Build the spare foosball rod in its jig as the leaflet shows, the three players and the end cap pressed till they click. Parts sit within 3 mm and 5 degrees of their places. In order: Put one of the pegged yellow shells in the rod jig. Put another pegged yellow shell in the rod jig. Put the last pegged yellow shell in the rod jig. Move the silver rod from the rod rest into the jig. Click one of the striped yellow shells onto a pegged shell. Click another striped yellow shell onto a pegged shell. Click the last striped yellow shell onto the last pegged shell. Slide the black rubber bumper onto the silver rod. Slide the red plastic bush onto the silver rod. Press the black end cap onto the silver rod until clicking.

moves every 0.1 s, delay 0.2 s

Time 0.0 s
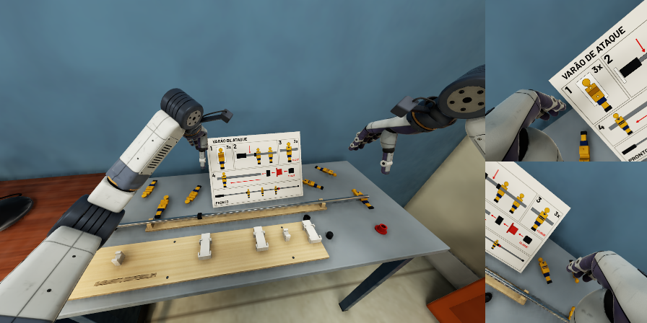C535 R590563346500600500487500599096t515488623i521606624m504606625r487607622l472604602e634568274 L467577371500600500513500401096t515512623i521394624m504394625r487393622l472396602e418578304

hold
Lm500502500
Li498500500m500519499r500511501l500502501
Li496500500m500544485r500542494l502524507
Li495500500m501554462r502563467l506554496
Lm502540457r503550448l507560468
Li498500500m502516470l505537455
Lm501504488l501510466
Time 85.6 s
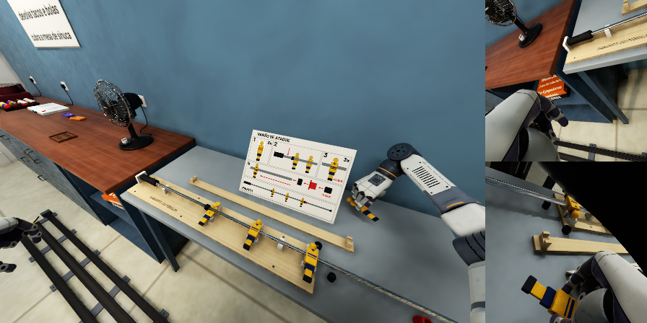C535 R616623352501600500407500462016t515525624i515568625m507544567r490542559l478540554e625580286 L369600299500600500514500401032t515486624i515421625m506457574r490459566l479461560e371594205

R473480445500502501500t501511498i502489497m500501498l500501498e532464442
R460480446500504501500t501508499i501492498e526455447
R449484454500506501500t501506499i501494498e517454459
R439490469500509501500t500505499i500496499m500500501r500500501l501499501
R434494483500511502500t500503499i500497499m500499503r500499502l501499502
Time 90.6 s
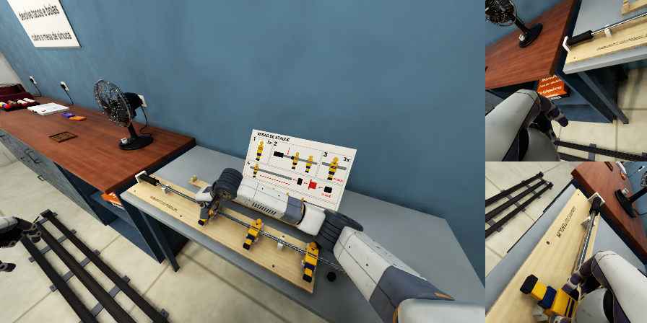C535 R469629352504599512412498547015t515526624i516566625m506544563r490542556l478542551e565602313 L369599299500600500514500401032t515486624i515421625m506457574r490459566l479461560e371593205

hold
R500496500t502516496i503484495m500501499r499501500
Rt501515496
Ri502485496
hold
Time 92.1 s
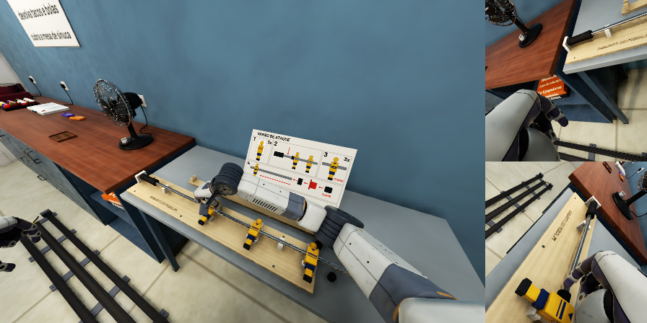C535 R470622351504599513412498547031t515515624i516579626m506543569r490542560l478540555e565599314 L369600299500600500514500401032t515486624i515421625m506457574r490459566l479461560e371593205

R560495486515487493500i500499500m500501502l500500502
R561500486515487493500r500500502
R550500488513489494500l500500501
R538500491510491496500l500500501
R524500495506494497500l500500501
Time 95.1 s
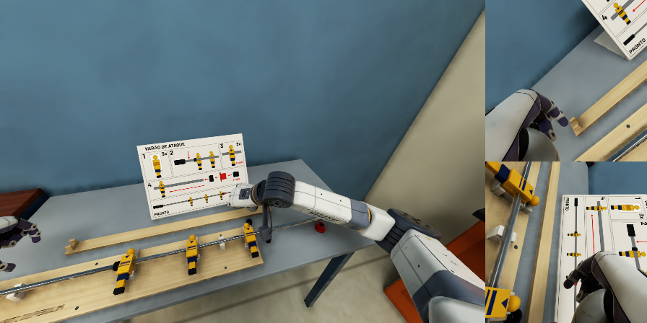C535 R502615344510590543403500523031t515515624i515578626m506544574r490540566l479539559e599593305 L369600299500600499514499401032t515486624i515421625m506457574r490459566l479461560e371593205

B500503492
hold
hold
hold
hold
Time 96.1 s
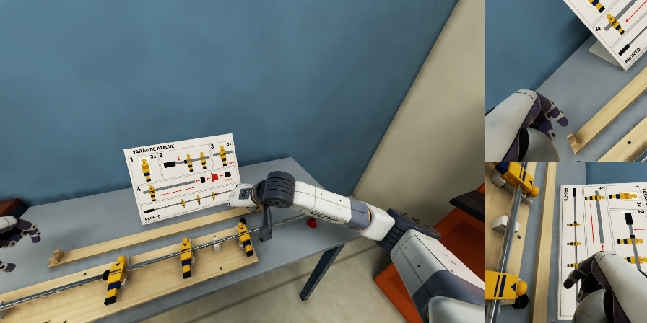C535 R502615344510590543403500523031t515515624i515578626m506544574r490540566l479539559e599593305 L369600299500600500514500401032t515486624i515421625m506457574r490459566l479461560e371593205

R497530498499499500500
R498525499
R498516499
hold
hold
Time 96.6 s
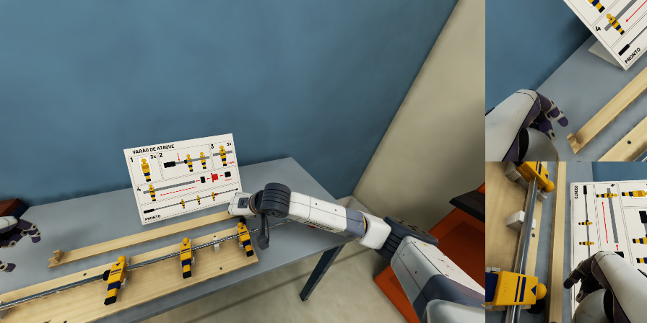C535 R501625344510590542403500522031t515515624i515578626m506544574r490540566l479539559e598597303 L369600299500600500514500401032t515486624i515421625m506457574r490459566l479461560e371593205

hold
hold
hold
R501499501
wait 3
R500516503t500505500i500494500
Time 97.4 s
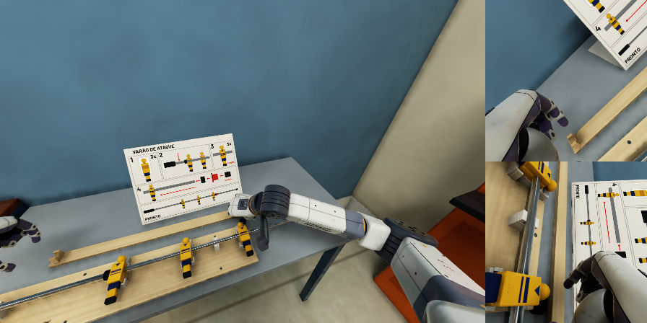C535 R501626344510590542403500522031t515515624i515578626m506544574r490540566l479539559e598598302 L369600299500600500514500401032t515486624i515421625m506457574r490459566l479461560e371593205

R500530505
R500533505500499499500
R500523504t500503500i500496499
R501513502t500511498i501488497m500500498r500500498l500501499
R501507501t500502500i500496500m500499500r500500499l501500500
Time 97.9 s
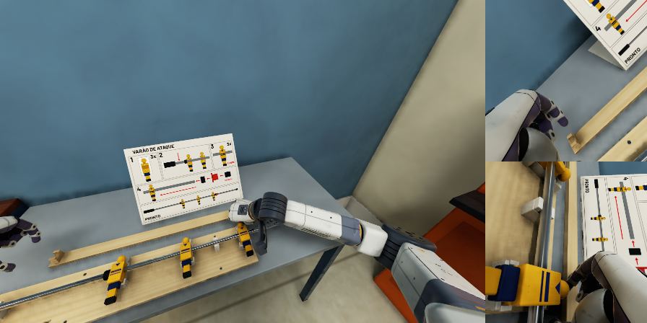C535 R501635345510590542402500522024t515519624i515573626m506544574r490540566l479539559e598601300 L369600299500600500514500401032t515486624i515421625m506457574r490459566l479461560e371593205

Rt500498501i500504501m500500501r501500500l500500501
Rr500500501l500500501
Rt500498500
R500501500t500507500i500495500
Ri500495500
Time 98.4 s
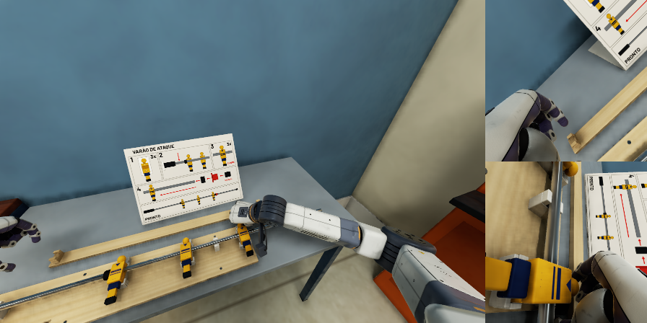C535 R501639346510590542402500522021t515521625i516572625m506544574r490540566l479539560e598602299 L369600299500600500514500401032t515486624i515421625m506457574r490459566l479461560e371593205

Ri500495500
R500500501t500505499i500495499m500500499
Rt500513496i501487496m500500497r500500498l500500498
Rt500503499i500497499m500500499r501500500l501500500
Rt501508498i501492498m500500499r500500498l501500498
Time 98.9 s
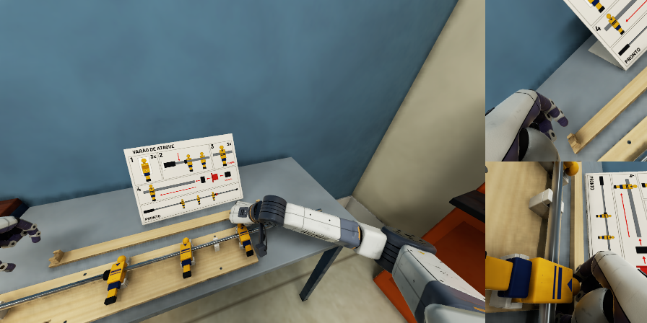C535 R501639346510590542402501522011t515529625i516566625m506544574r490540566l478539560e598602299 L369600299500600500514500401032t515486624i515421625m506457574r490459566l479461560e371593205

Rt501514496i502486496m500500497r500500497l501500497
Rt502517495i503484495
Ri502485495m500500497r500500497l500500498
R500496500t501514496i501487496m500500497r500500497l500500498
R500489500t501513497i501488497m500500497l500500498
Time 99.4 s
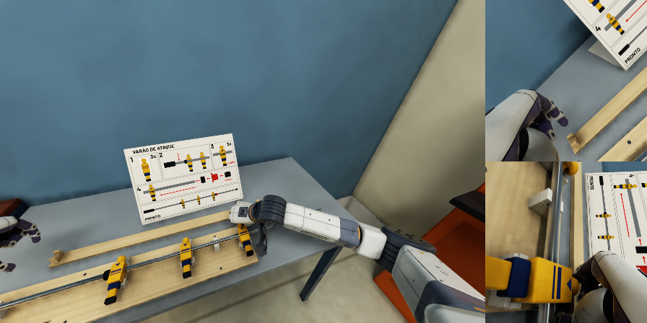C535 R501639346510590542402500522009t515530624i516564625m507544570r490540562l479539556e598602299 L369600299500600500514500401032t515486624i515421625m506457574r490459566l479461560e371593205

R501479500t501511497i501489497m500500497r500501497l500501498
R501470500t501510498i501491498m500500497l500501498
R501468499t501507498i501493498m500500497r500501498l500501498
R500470500t501504499i501495499m500501498r500501498
R500479500t501503499i501497499m500501500r499501500l500501500
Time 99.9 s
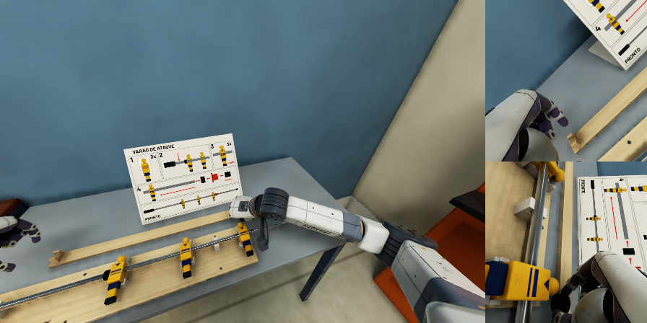C535 R501630346510590543402500522009t515530624i515565625m507544565r490541558l479540553e599600301 L369600299500600500514500401032t515486624i515421625m506457574r490459566l479461560e371593205

Rt500502499i501498499m500500502r499501501l500500501
Ri500498500m500499504r500500503l500499502
Rt500505499i500495499l501499502
Rt500510498i501490498m500500501r500500501
R500500500t501514496i502485496m500501498r500501499l500501499
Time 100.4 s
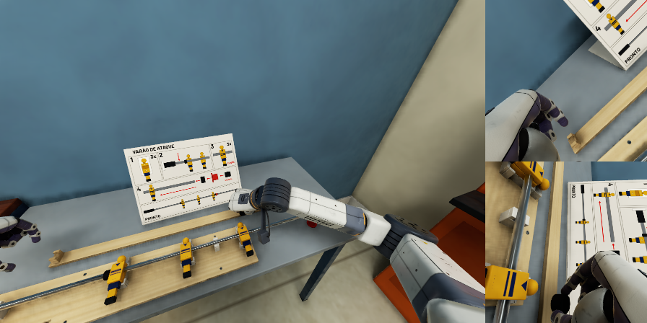C535 R501623346510590542402500522010t515529624i515566625m507544567r490542559l478540554e598596304 L369600299500600500514500401032t515486624i515421625m506457574r490459566l479461560e371593205

Rt501512497i502487497r500501497
R502491501499501500500t500508498i501491498m500500497l500501498
R505476501497502501500t500506499i501494499m500500498l500501498
R520468504490508503500t500504499i500496499l500500499
R543474508479515507500t501503499i501497499m500500502r500500501l500499501
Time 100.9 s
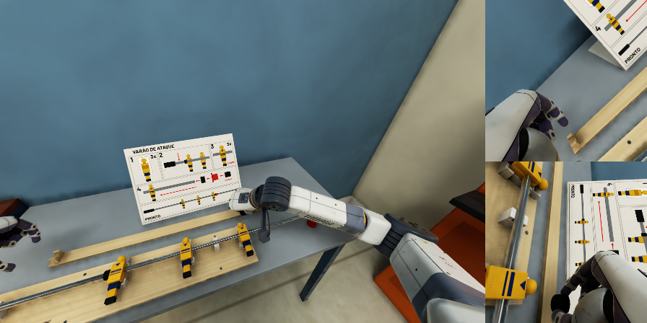C535 R502621346510590541403501522009t515530624i515565625m507544564r490542557l478541552e598596304 L369600299500600500514500401032t515486624i515421625m506457574r490459566l479461560e371593205

R564485513470522512500t500502499i500497499m500499503r500499503l501499503
R576496515465525516500t500502500i500498500m500499504r500499503l501499503
R579503515465526519500t500502500m499500504r500499503l501499503e547486459
R579507513467525522500t501504499i501496499e543487456
R579509513470526525500
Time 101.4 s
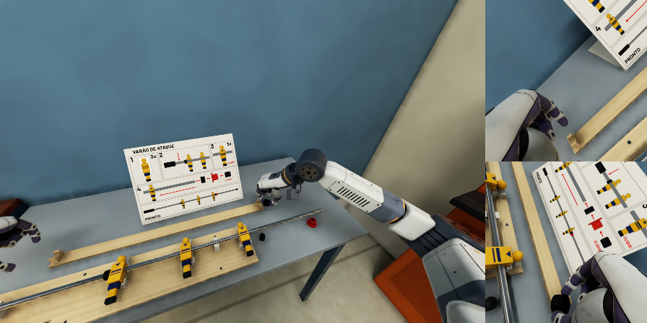C535 R527613349499600499414500551010t515529624i515566626m507543567r490541560l479540555e612588297 L369600299500600500514500401032t515486624i515421625m506457574r490459566l479461560e371593205

R578510512472526528500t500503500m500500501r500500501
R580510512474526530500i500497500m500500501l500500501
R580510510477526532500t500505499i500495499
R576517508481524532500t500504499i500496499
R566529506486521529500
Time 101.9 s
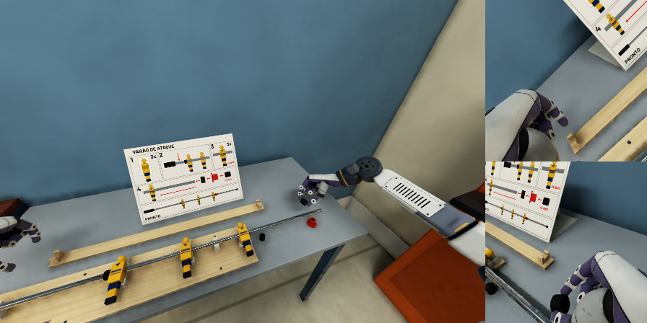C535 R564616354447577465445500583010t515529625i515566626m506544570r490541562l479539556e629583276 L369600299500600500514500401032t515486624i515421625m506457574r490459566l479461560e371593205

R548538504491516522500t500503499i500497499e495521492
R527539502495509513500t500502500m500500501r500500501
R509528501498503505500i500498500
R500514500m500500502l500500501
R498503500500500500500r500499501
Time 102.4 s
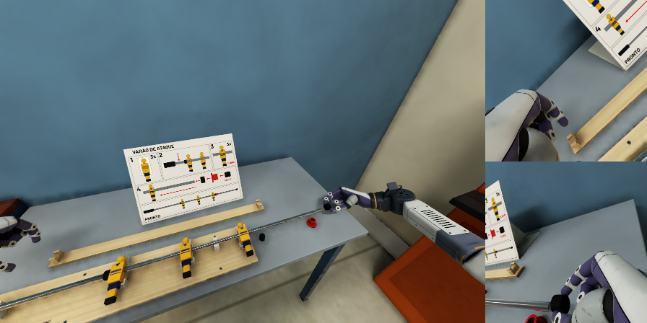C535 R588629357415544473470500595010t515529625i515565625m506544570r490541563l479539557e630590268 L369600299500600500514500401032t515486624i515421625m506457574r490459566l479461560e370593205

hold
Rm500500501r500500501l500500501
R499500500
R495499499499500501500
R491498498499501502500
R489498498
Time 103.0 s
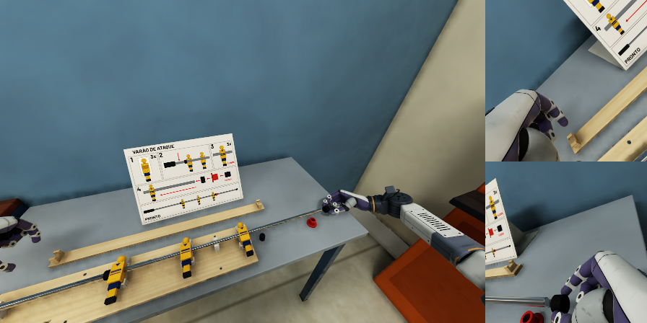C535 R588631357414544473470500595010t515529625i515566626m506543572r490541564l479539558e628592269 L369600299500600500514500401032t515486624i515421625m506457574r490459566l479461560e371593205

R491499498m500500501
R493500498
R495501499r500500501
R495500499
R495500499
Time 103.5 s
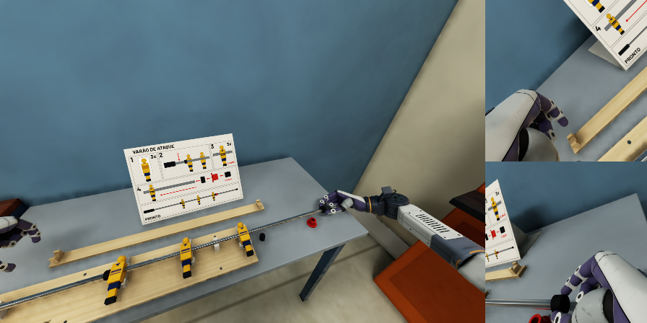C535 R584631356413542474471500596010t515529625i515566626m506543573r490541564l479539558e629592267 L369600299500600500514500401032t515486624i515421625m506457574r490459566l479461560e371593205

R497500499
hold
hold
hold
R497500500
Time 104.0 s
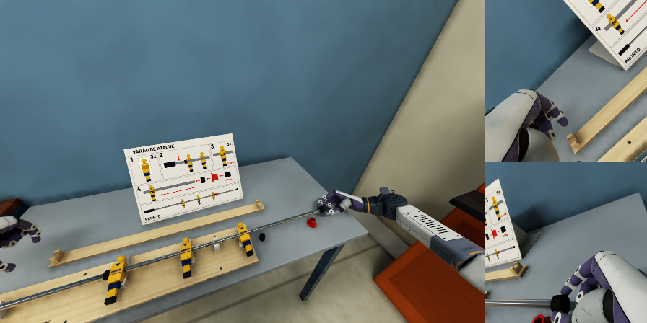C535 R582631356413542474471500596010t515529625i515566626m506543573r490541565l479539558e629592267 L369600299500600500514500401032t515486624i515421625m506457574r490459566l479461560e371593205

R495500499
R492500498
R491500497t501501500i500499500
R491500497t500501500
R493500497t500499500i500501500
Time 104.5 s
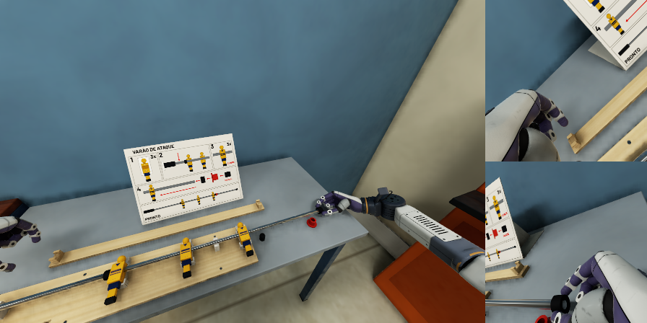C535 R580631355413542474471500596010t515529625i515566626m506543573r490541565l479539558e629592266 L369600299500600500514500401032t515486624i515421625m506457574r490459566l479461560e371593205

R496500498t500497500i500503500
R500500500t500495500i500505500
R510500503t500488499i500510499
R518499506500499499500t500496499i500502499m500500501l500500501
R521496506502493493500t500491500i500508500r500500501
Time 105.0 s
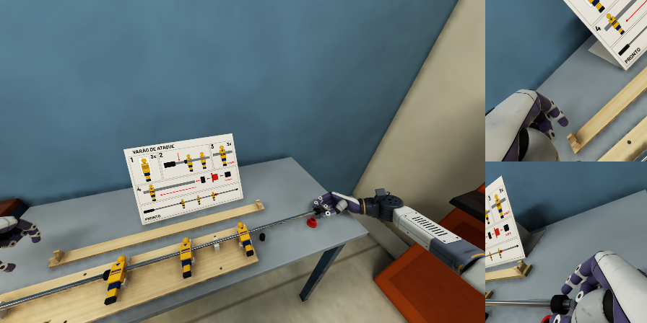C535 R578631354413542474471500596017t515525625i515570626m506543573r490541565l479539558e630592265 L369600299500600500514500401032t515486624i515421625m506457574r490459566l479461560e371593205

R516493504506485486500
R504488501510478478500
R492485496514474474500
R486484493518472473500
R485487490520471475500e503483509
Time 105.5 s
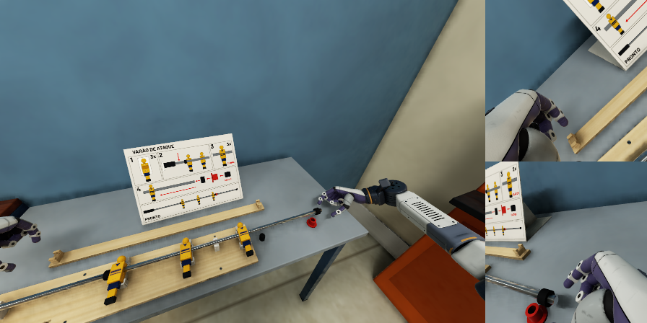C535 R585629355432562462451500587032t515514625i515579626m506543574r490541566l478539559e628590272 L369600299500600499514500401032t515486624i515421625m506457574r490459566l479461560e370593205

R485488490523471477500
R486490489525472480500
R485492488527472483500
R486495487528471485500
R487498486530471488500
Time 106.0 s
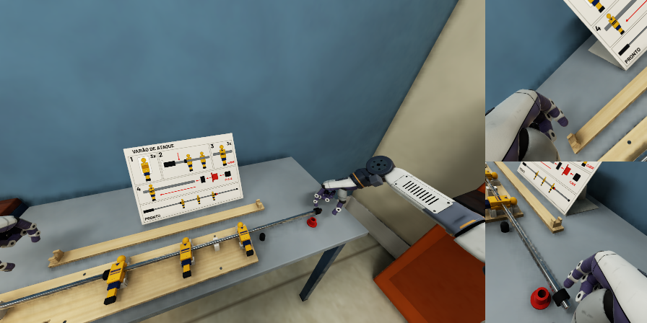C535 R580624351477592468418500558032t515514625i515579626m506543574r490541566l478539559e630582276 L369599299500600499514500401032t515486624i515421625m506457574r490459566l479461560e370593205

R489501486531471491500
R490503485531472495500
R491504485531472498500
R491506486531472500500
R492506488528475503500
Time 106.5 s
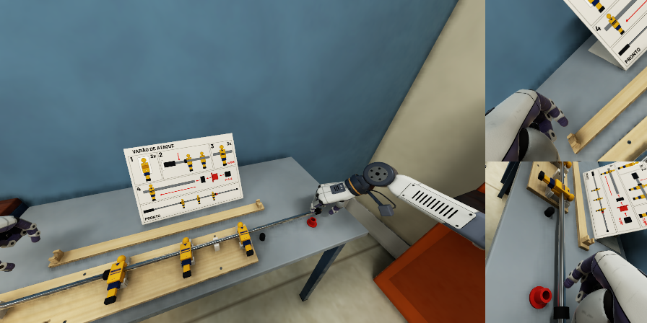C535 R575623346501598520400500507032t515514625i515579626m506543574r490541566l478539559e635575268 L369599299500600500514500401032t515486624i515421625m506457574r490459566l479461560e371593205

R495505492522480504500
R497504495516486504500
R499503498509492502500
hold
hold
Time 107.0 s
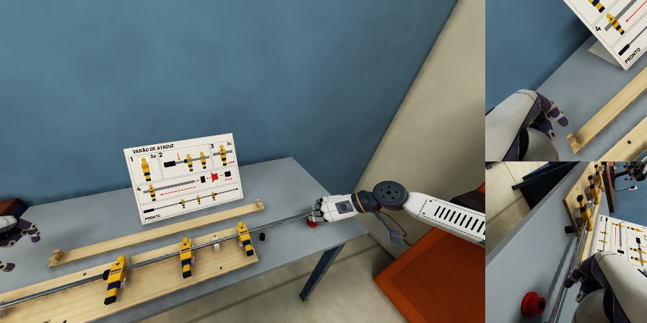C535 R571625343486584553403500474032t515514625i515579626m506543574r490541566l478539559e639564258 L369599299500600500514500401032t515486624i515421625m506457574r490459566l479461560e371593205

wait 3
R499500499
R499500499500499500500
hold
hold
R500516504t501503499i500499499
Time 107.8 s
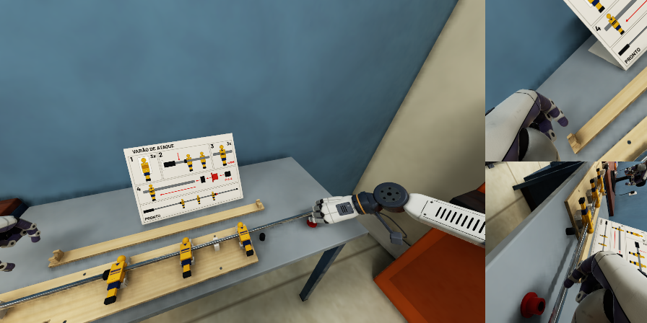C535 R571625343484582555404500471032t515514625i515579626m506543574r490541566l478539559e639563258 L369599299500600500514500401032t515486624i515421625m506457574r490459566l479461560e370593205

R500530508t501509499i500494499m500500499r500500499
R499533509499500501500t500503500i500497500m500501500r500499500
R499522508t500508499i500493500m500500499r500500499l500500499e495519506
R499513504500500500500t500497500i500501500m500500501r500500501l501500500
R499506502t500497500
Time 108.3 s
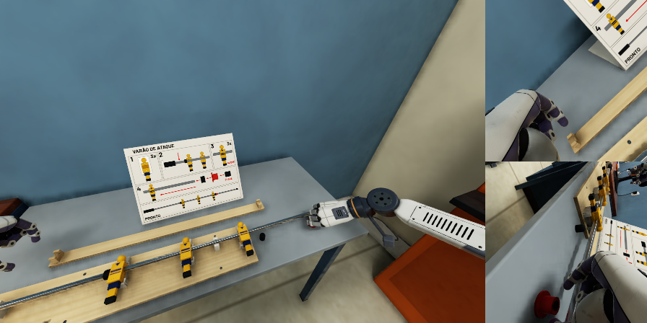C535 R571633345483582555405500470025t515519624i515576625m506543574r490541566l478539559e638572260 L369599299500600500514500401032t515486624i515421625m506457574r490459566l479461560e371593205

Rl500500501
hold
hold
Rt500511500i500489500
R500500500r500500499
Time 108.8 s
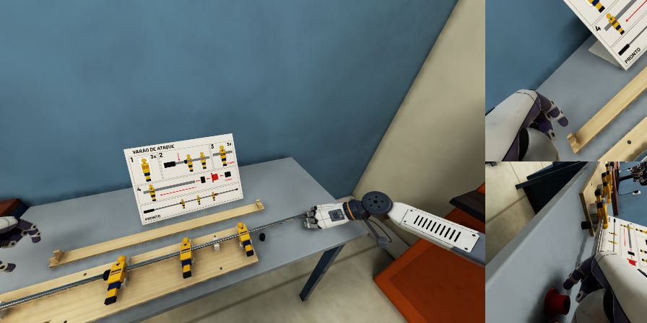C535 R570638346483582554405500470027t515518624i515576625m506544575r490540567l479539560e637575261 L369600299500600500514500401032t515486624i515421625m506457574r490459566l479461560e371593205

Rt500504500i500498500
Rt501514497i502487497m500500498r500500498l500500498
Rt500504499i500495499m500500499r499500500l500500499
Rt501516495i502483495m500500498r500500498l500500498
Rt503527489i504473489m500500497r500500497l501500497
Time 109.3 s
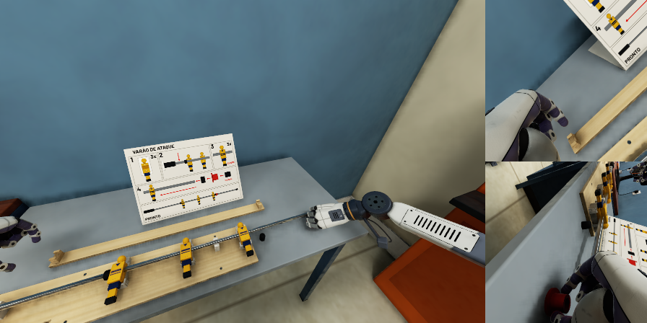C535 R570638346483582554405500470009t515530624i516565624m506544573r490540565l478539559e637575261 L369600299500600500514500401032t515486624i515421625m506457574r490459566l479461560e371593205

Rt503530487i505471487
Rt503528489m500500497r500500497l501501498
Rt504526490i503473489m500500497r500500497l500500498
R499498497t504522492i503477491m500500497l500500498
R496493492t504518494i503482494m500500497r500500497l500500498
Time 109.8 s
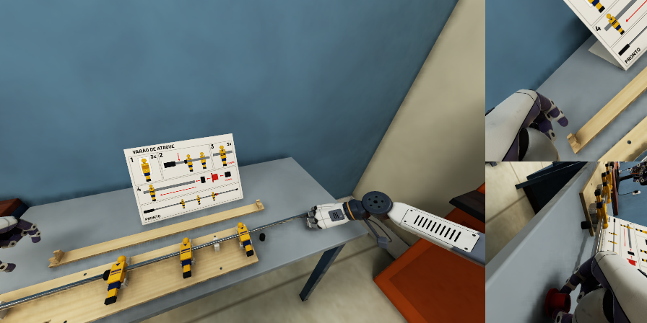C535 R570638346483582554405500470007t514531623i516563624m506544570r490540561l479540556e637575261 L369600299500600500514500401032t515486624i515421625m506457574r490459566l479461560e371593205

R494482488t503513496i502488496m500500497l500501498
R493471486t502508498i501492498m500500497r500501497l500501498
R494465488t501505499i501494499m500500497l500501498
R496467492t500505499i501495499m500501498
R498476496t500505499i501495499r499502499
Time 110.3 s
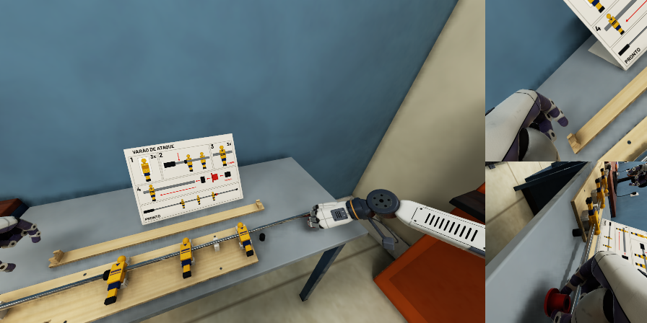C535 R568632342483582555405500470008t516530624i515563625m507544565r490540558l479541552e639568259 L369600299500600500514500401032t515486624i515421625m506457574r490459566l479461560e371593205

R499488499t500504499i500496499m500501500
Ri500497499m500500501r500501501l500500501
Rm500500502
Ri501496499
R501499498t500508498i501492498
